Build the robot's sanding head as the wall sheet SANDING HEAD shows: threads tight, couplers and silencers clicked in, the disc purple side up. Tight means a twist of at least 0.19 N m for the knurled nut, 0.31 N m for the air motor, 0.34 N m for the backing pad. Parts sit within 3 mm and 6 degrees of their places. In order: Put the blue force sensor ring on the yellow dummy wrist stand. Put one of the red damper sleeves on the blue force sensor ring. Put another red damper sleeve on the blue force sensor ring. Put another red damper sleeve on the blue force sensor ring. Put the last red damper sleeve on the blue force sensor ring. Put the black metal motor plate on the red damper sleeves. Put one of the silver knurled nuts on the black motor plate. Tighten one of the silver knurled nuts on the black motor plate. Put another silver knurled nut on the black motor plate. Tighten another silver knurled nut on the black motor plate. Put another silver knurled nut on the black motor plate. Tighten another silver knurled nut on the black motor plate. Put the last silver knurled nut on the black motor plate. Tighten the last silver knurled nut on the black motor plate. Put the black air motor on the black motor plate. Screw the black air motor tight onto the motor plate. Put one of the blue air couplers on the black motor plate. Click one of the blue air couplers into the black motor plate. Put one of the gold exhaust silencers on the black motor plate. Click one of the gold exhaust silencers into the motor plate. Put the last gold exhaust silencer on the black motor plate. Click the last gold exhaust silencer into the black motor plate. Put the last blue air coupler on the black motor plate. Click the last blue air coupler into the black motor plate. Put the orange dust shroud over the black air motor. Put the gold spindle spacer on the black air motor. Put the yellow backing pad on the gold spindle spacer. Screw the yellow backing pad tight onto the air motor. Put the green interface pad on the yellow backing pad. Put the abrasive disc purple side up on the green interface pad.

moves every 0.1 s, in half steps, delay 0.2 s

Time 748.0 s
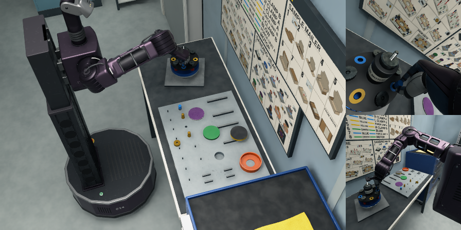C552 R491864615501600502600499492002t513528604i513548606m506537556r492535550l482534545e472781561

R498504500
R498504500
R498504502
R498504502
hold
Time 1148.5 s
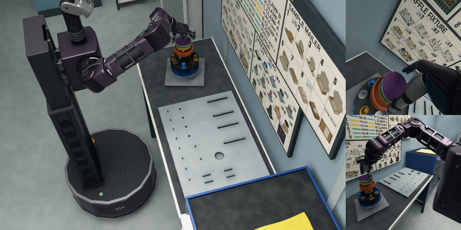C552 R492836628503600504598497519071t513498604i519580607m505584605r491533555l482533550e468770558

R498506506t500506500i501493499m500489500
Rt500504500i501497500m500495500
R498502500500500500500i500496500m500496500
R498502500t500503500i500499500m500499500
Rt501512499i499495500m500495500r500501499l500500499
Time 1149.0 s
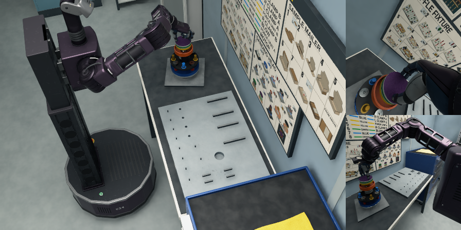C552 R492837629500600500598500519049t513510605i520571606m505570605r491533555l482533550e468771560

Rt500503500i500499500m500498500r500501500l500500501
Rt500497500i500499500m501500500r500500501l500500501
Rm500502500
hold
hold
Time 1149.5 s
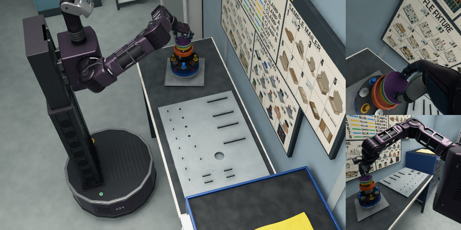C552 R492837629500600500598500519043t513512604i520568606m505568605r492534556l482533550e468771560

R498500500
R498502500
R498504500
R498506502
R498506502
R498506502
R498508502
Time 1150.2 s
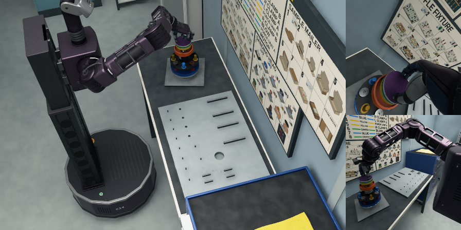C552 R492838629500600500598500519045t513511604i520568606m505568605r492534556l482533550e468771560

Rm501500500
R498510502
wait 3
R498504502m500500501
R498494502t500495501i501504500m500505501
R498476502t500494500i501505499
R498458498t500494500i500505500m500507500
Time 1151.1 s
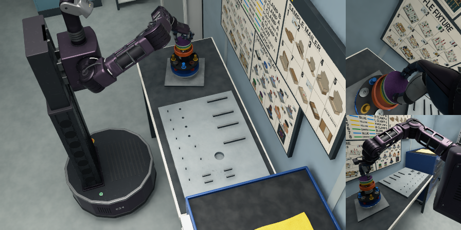C552 R492838629500600500598500519045t513511604i520569606m505568605r492534556l482533550e468771560

R495454482500496500500t500495500i500505500m500505500
R495462463500490500500t500495500i499505500m500505499
R496476446500486500500t500496500i500504500
R495488435500484500500t500496500i500505500m500504500
R496494429500482500500i500503500
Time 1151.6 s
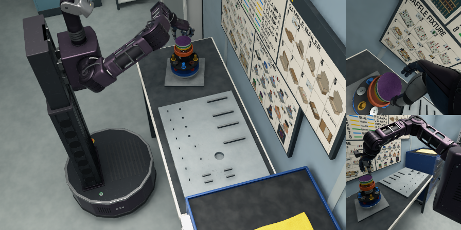C552 R492829624500600500597500523063t512502605i520577605m506577605r492534556l482533550e467766551

R496494429498482500500t500496500i500504500m500504500e497494417
R496492431498482500500e491496417
R494492431500482502500t500496500i500503500m500504500e489502415
R496492431500482502500i500502500
R496494431500482500500t500497499i500503500m500504500
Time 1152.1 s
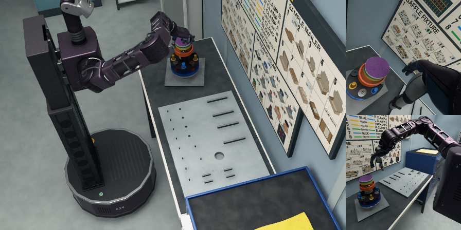C552 R491828607500600500592500538075t512496605i520583605m506582605r492534556l482533550e466766529

R496494431498482500500
R495494433498482500500t500497499i500502499m500503500
R497494440500484500500
R496494448500486500500t500498499i500502499m500502500
R496496455498488502500
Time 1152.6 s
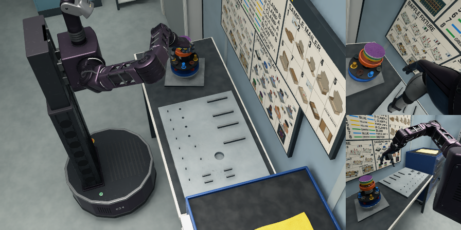C552 R490826589500600500585500553081t512492604i520586605m506588605r492534556l482533550e461770508

R497498468498492502500t500499500
R498498480500494500500e486504475
R499498488
hold
R498500500
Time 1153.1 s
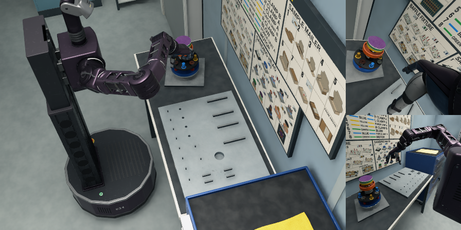C552 R490825580500600500580500560081t512490603i520585606m506589605r492534556l482533550e457773499

hold
hold
hold
hold
hold
